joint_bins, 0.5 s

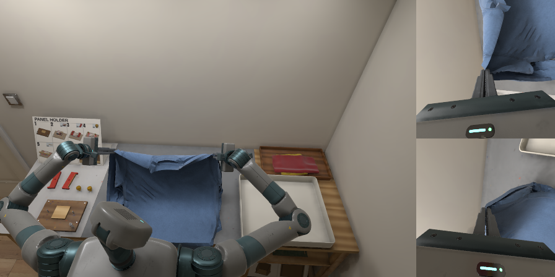R joints 60 56 -42 120 -114 73 -45, 668 -254 329, 64 38 -67, -72 0 -69, 4. L joints 56 56 -36 120 -113 75 -48, 667 277 327, 65 -37 -67, -72 0 -70, 2. Torso joints 741. Base. Camera -244 -248 1349, 71 3 -70, 5 -100 2

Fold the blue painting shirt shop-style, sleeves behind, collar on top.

124 137 131 146 129 129 139 0 121 138 133 145 130 127 138 2 128 150 128 128
